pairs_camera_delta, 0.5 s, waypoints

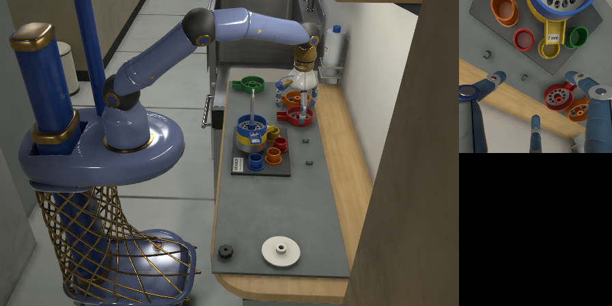R 221 -144 1432, -2 76 65, -8 -65 76, 107, tips 0 -61 147, 53 31 147, -53 31 147. Base. Camera 1742, 0 -80 -60

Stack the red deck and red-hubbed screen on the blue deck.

position x=+29 y=+24 z=+73 rotation rx=-3.2 ry=+9.1 rz=+6.4 grip=-1 thumb thumb_x=+0 thumb_y=+0 thumb_z=+0 index index_x=+0 index_y=+0 index_z=+0 middle middle_x=+0 middle_y=-1 middle_z=+0 | base forward=+0 left=+0 turn_left=+0.0
